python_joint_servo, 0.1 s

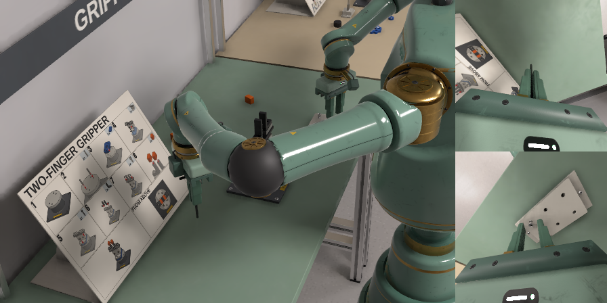R joints 66 68 -95 124 -142 84 66, 327 -299 890, 0 0 -100, 49 87 0, 26. L joints 96 57 -101 102 117 -95 -59, 463 306 1015, 0 0 -100, -73 68 0, 4. Torso joints 397. Base. Camera -87 1283 1923, 35 -74 -58, -92 -39 -6
right.servo_j([1.154, 1.185, -1.661, 2.158, -2.474, 1.459, 1.160])
right.gripper.move(0.026)
left.servo_j([1.669, 0.994, -1.770, 1.787, 2.041, -1.664, -1.024])
left.gripper.move(0.004)
torso.move(0.397)
base.move(0.000, 0.000, 0.000)

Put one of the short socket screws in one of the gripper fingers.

right.servo_j([1.134, 1.176, -1.665, 2.142, -2.486, 1.438, 1.171])
left.gripper.move(0.000)
